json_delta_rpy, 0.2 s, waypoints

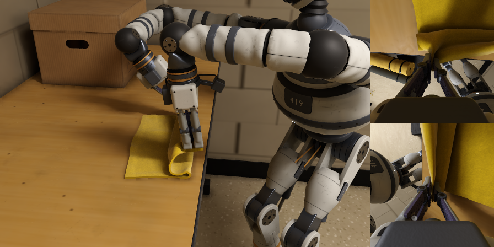R 322 -227 57, -47 39 -79, 61 -51 -61, 4. L 451 -9 81, -12 9 -99, -64 -77 1, 4. Camera 901 547 494, -54 -70 -46, -79 61 0

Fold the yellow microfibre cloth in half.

{"right": {"position": {"x": 6.4, "y": -4.8, "z": -5.0}, "rotation": {"roll": 3.1, "pitch": 3.3, "yaw": 0.1}, "grip": 0.00}, "left": {"position": {"x": 7.1, "y": -5.4, "z": -6.0}, "rotation": {"roll": 0.1, "pitch": -0.7, "yaw": -0.4}, "grip": 0.02}}
